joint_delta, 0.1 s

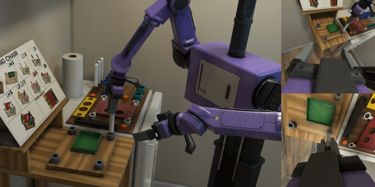R joints 158 -9 -14 133 39 -26 -13, 399 -313 1025, 14 -5 -99, -33 -95 0, 20. L joints 118 57 60 120 -39 -33 -31, 474 46 1139, 20 -79 -57, -97 -24 0, 94. Torso joints 834. Base. Camera 1059 784 1735, -53 -72 -44, -82 56 7

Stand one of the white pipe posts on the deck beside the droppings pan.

R495502501499500505498480 B500500500
